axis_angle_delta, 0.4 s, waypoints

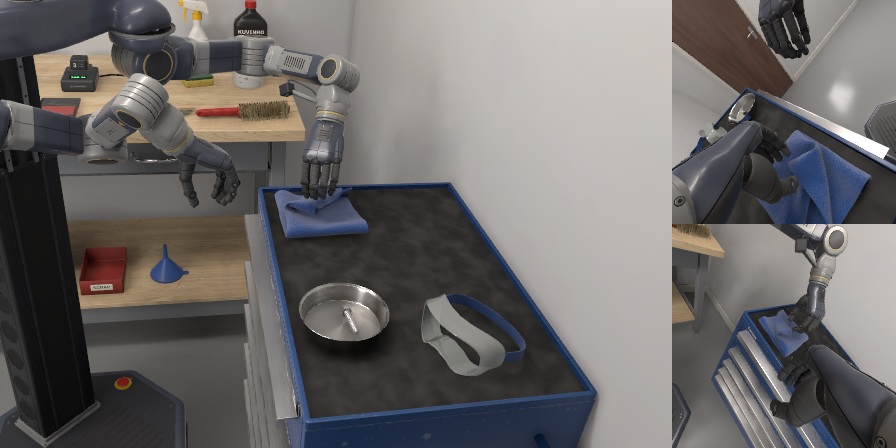R 367 82 128, 0 0 -100, 34 94 0, 29, tips 15 25 125, 21 68 125, 4 69 125, -12 69 121, -27 70 109. L 443 316 78, -1 0 -100, -39 92 0, 30, tips 16 -24 125, 21 -69 125, 4 -69 125, -12 -70 122, -27 -72 109. Camera 1102 -682 740, -43 73 -53, 83 55 8

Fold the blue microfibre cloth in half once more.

right position: -0.1 0.0 0.0; rotation: 0.15 -0.23 -0.96 0.5; thumb: 0.0 -0.1 0.0; index: 0.0 0.1 0.0; middle: 0.0 0.0 0.0; ring: 0.0 0.0 0.0; little: 0.0 0.0 0.0
left position: -0.1 -1.3 -3.4; rotation: -0.01 0.00 -1.00 9.1; gripper: 3.0; thumb: 0.0 0.1 0.0; index: 0.0 0.0 0.0; middle: 0.0 0.0 0.0; ring: 0.0 0.0 0.0; little: 0.0 0.0 0.0
